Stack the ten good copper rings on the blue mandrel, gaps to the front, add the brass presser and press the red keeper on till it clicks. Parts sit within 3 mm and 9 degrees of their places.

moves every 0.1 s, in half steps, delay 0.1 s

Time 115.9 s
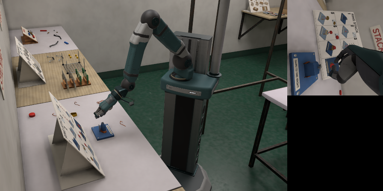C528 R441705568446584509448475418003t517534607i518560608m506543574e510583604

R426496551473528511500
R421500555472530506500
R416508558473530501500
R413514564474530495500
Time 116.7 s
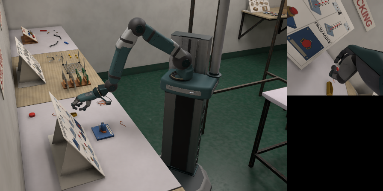C528 R408709590450587500420454461003t517534607i518560608m506543574e493595614

R423528554484526472500
R430530550489522468500
R435532544490522467500
R437534543490522467500
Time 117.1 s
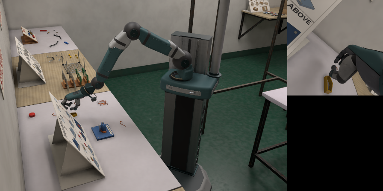C528 R393716601468595497407468481003t517534607i518560608m506543574e487602620

R439532541490522467500
R441532542490522467500
R448532537491520472500
R457532530493516478500
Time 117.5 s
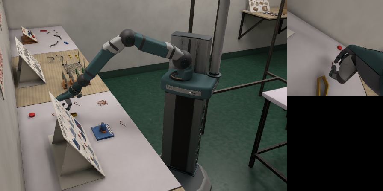C528 R381723608491599493400491497003t517534607i518560608m506543574e481613624

R473534521498510487500
R487532512498504494500
R496520505499502498500
hold
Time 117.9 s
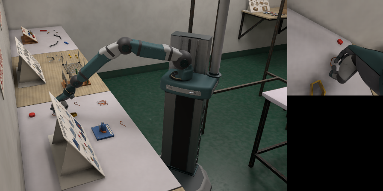C528 R376730612500600490400500504003t517534607i518560608m506543574e476625626

hold
R500500500
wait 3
R500508500
R500516500
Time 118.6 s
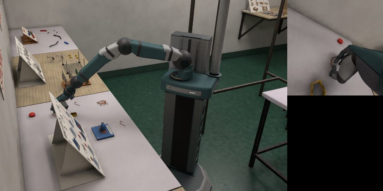C528 R376730612500600490400500504003t517534607i518560608m506543574e476625626

R500518500
R500514500
R500508500
hold
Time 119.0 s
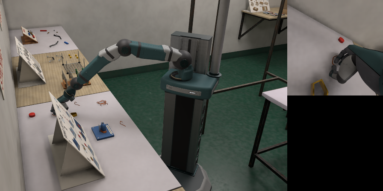C528 R376733612499600490400500504002t517534606i518560607m506543574e476628626

hold
Rt500504501i500496501
hold
Ri500496500
Rt500502500i500495500
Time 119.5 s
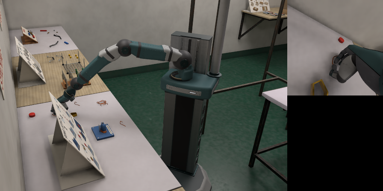C528 R376733612499600490400499504000t517537606i518557608m506543574e476628626

hold
Rt500496500i500496500
Rt500500499i500497499m500500499
Rt501507496i501493496m500500497
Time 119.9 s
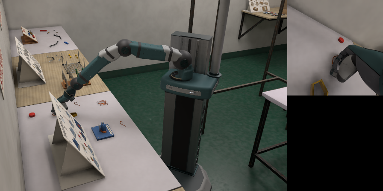C528 R376733612499600490400499504000t518539606i519553607m506543574e476628626

Rt502513493i503489493
Rt502514492i503488492m500500497
Rm500500497
Rm500500497
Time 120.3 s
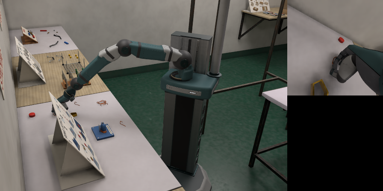C528 R376733612499600490400499504000t518539605i519552607m507543571e476628626

Rm500500497
R501502502t501512493i502489493m500500497
R501494502t501512494i502490494m500500497
R502486499t501511494m500500497
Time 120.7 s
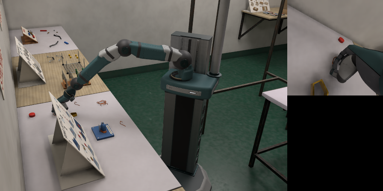C528 R376733612499600490400500504000t518539605i519552607m507543568e476628626

R502474499t501509495i501491495m500500497
R511470494496506498500t501505497i501495497
R526470491490514493500t500503498i500496498m500501498
R542474483482524489500
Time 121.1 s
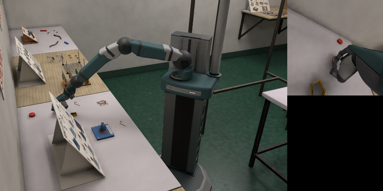C528 R377729612500599489400500505000t518539606i521552608m507544564e477624626

R559482475475534484500m500501499
R570490470471540482500
R573492467472544479500t501505498i501496497
R576492468472546479500t501506497i501495496
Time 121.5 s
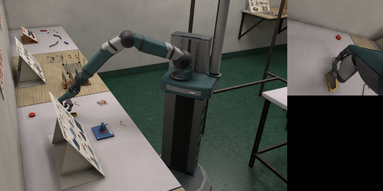C528 R388725606505596473404512526000t518539606i519552608m507545563e481613624

R577490466473548478500t501507496i501494495
R577490466476548478500t501508496i501492495
R575494466478548477500t501509495i502491494
R569498468480544480500
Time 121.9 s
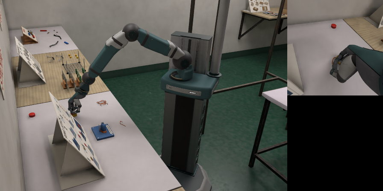C528 R404722599505588452421533552000t518539606i520552607m507545563e486604621

R558498474485536484500
R544504479489528486500t502509495
R530512487493520490500
R517514492495510494500t502506497i501494496
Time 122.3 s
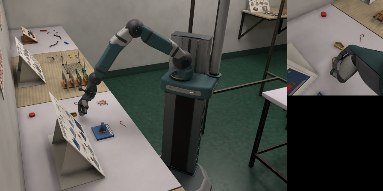C528 R416722593501581441442548566000t517539606i519552608m507545563e490598618

Rt502503498i501497497
R503502498
R502500499500500500500
Ri500496498
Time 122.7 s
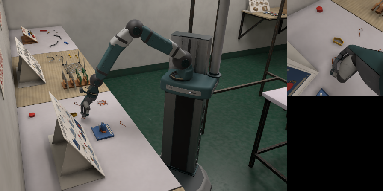C528 R418724592500580440447551568000t518539605i520552607m507545563e490599618

hold
hold
R501504502498510494500
R500508503496518491500
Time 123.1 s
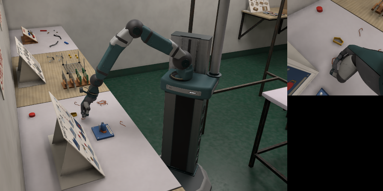C528 R419724592500580440447551568000t518539605i519552607m507545563e490599617

R500510503497516492500
R500508500t500502499i500497498
R500504500t500501500i500499500
Rt500499500i500501500
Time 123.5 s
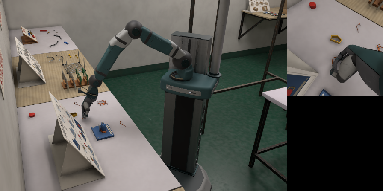C528 R419725592498579438456555571000t518539606i519552607m507545563e489600617

Rt500497500i500504500
R500500500t500495500i499505500
Rt500497500i499506500m500499504
Ri499505500m500499506
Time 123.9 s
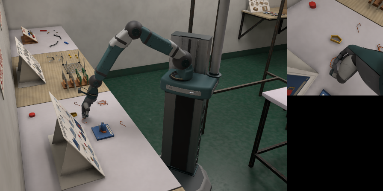C528 R418726592498579438456555571000t518536606i519555607m507545563e489600617

Rm500500506
Rt500499501m500500506
Rm500500502
Rm500500502
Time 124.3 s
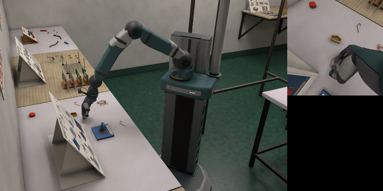C528 R418726592498579438456555571002t518535606i518560607m507544569e489600617

Rm499500502
hold
R500498500m500500502
R500492500m500500502
R500482500
R500472500501496502500
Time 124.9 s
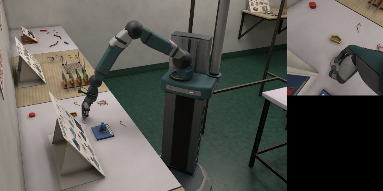C528 R418725592498579438456555571003t518534607i518560607m506543573e489600617

R498468501504490505500
R496476505506476511500
R493490508512462516500
R489504508516448521500
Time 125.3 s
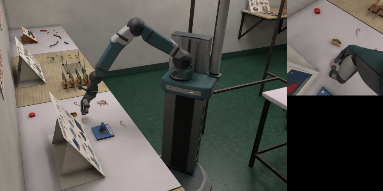C528 R418720593500580440448551568003t518534607i518560607m506543574e492596618

R487510510521440524500
R488514511525438526500
R490514510526440528500
R490514510529440528500
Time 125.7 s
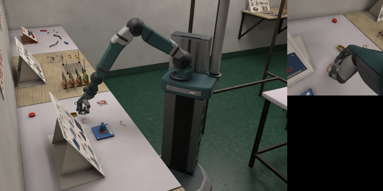C528 R416721596508588454418532547003t518534607i518560607m506543574e491597619

R490514507531442527500
R490516507529450525500
R494518505526458521500
R497526502518472514500
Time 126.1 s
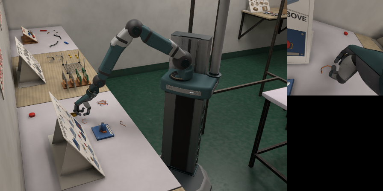C528 R414725598504597477401508513003t518534607i518560607m506543574e489599620

R498530501509484508500
R498522501504494505500
R500508500501498502500
hold
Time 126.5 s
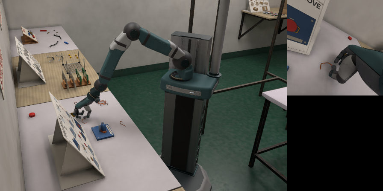C528 R413730599500599486400500499003t518534607i518560607m506543574e487603619

hold
hold
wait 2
R500508500
R498516501
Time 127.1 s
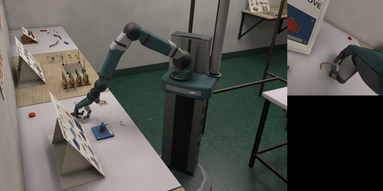C528 R413730599500599486400500499003t518534607i518560607m506543574e487603619

R498518501
R500514500
R502508499
hold
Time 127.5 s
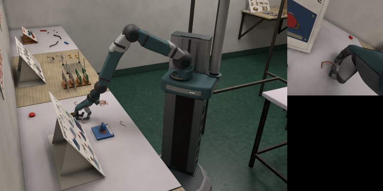C528 R413733599500599486400500499003t518534606i518560607m506543574e485605619

R500506500t500501500i500498500
Rt500506498i501494498m500500498
Rt501511495i502490495m500500497
Rt501513493i502488493m500500497
Ri502491495m500500497
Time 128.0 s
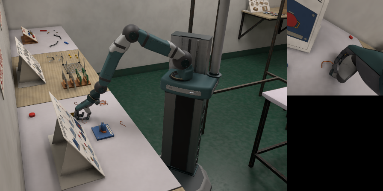C528 R413733599500599486400500499000t518539604i519555605m506543572e485606619

Rt501509496i502491496m500500497
Rt501508497i501492497m500500497
Rt501506497i500493497m500500497
Rt501508495i500492495m500500497
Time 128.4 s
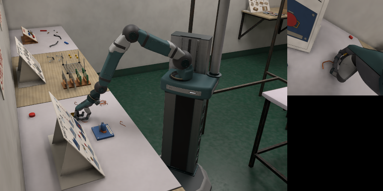C528 R413733599500599486400500499000t518541604i520554606m506543568e485606619

Rt502509494i502491494m500500497
Rm500500497
Rm500501498
hold
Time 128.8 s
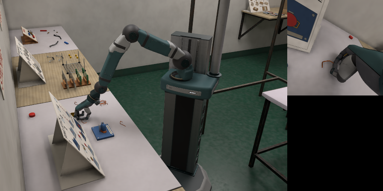C528 R413733599500599486400500499000t518541604i519554606m506543564e485606619

hold
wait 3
R502496499t501508495i501492495m500501499
R502488499
R500476500t501505497i501495497
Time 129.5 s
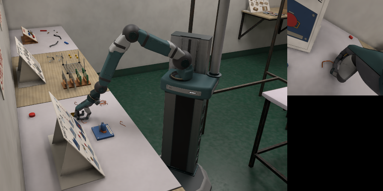C528 R413733599500599486400500499000t518541604i519554606m506545563e485605619

R500466500t500501499i500498499
R506454495t501500500i500499500
R515444486498500501500
R537442467494498505500t500503500i500498500
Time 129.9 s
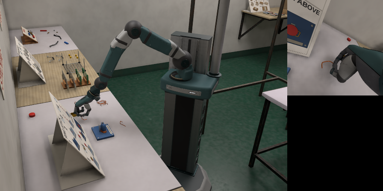C528 R414725598500599486400500499000t518540604i519554606m506545562e488600619

R560448450490498507500
R575458436487496510500t500503499i501497499
R578466431487494510500t500504498i501496498
R580470427486492508500t500505497i501495497
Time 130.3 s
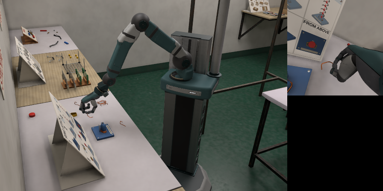C528 R426715588494597479400493497000t518541605i519554607m506545562e497590616

R578470428486492508500t500506496i501494496
R569480435486492508500t500507496i501493496
R556494448488494504500t501508495i502492495
R535514463491496502500
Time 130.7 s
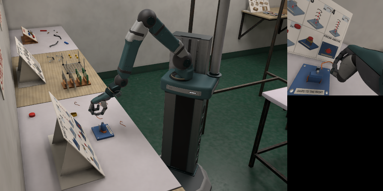C528 R440709575490595469401487493000t518541605i519554607m506545562e505584611

R517526480t501507496i501492496
R507522492t500504498i497495497
Ri497497499
Rt501504498
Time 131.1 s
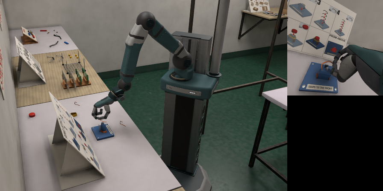C528 R444713571490594466401486492000t517540605i520553607m506545562e504586608

R502500499
hold
hold
hold
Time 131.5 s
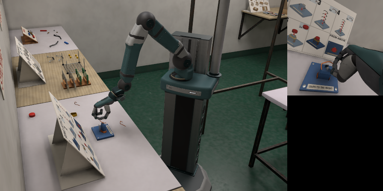C528 R444713571490594466401486492000t517540606i520553607m506545562e504586607

R501504502502504489500
R501510502503506478500
R502512503504508472500t502504498i500496497
R502512503505508474500
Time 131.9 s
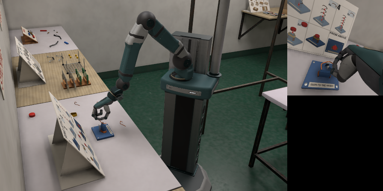C528 R445715571498595468400496495000t517540606i520553607m506545562e505586608

R500514503504506482500t502505497i501495497
R500516503t501504498i500497498
R501512502i501497498
R500506500t501503499
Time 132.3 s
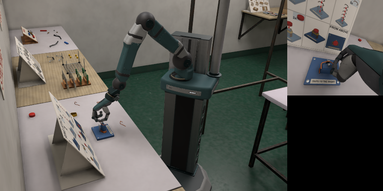C528 R445718572507595470400507498000t518540606i519553607m506545562e504587607

Rt500501500i500499500
Rt500499500i500501500
Rt500496500i500503500
Rt500494502i499505500
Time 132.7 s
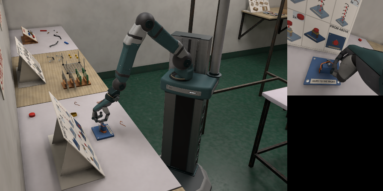C528 R445718572507595470400507498000t518540606i519554607m506545562e503587607

Rt499485501i498516500m500499505
Rt499486501m500498507
Rt499486500m500499508
Rt499492500i499504500m500500506
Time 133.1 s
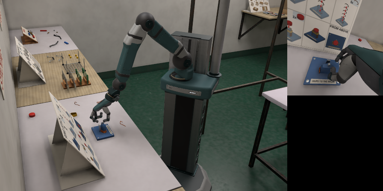C528 R445718572507595470400507498015t517526607i517569607m506544568e503587607

Rt500498499m500500505
Rt500501500
hold
hold
hold
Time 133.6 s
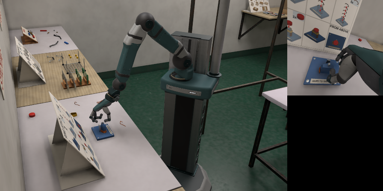C528 R445718572507595470400507498020t517523607i517571607m506543574e503587607

R500492500
R500484500t501506500i501494501
R500480500t500507500i500497500
R501476502t500506498i501495498m500500498
R500470503503498500500t500507500i500495500m500500501
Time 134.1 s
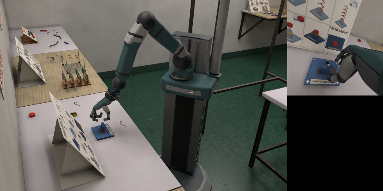C528 R445716572507595470400507498014t517527607i517567608m506543574e505586608

R499468508508494497500m500500501
R497474520519482496500t500500501i500496501
R494486535531470491500t500499500i500496500
R492500549540456487500t500501500
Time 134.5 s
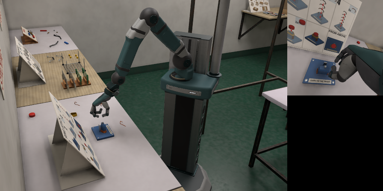C528 R445710574510597476401509493006t517533607i518563608m506543574e509582610

R491508557544446482500t500501499i500499499
R491512562543440477500t501505497i501494497m500500498
R491514564539438475500t500501500i500499500m500501500
R491514564533436475500t500502499i500498499m500500499
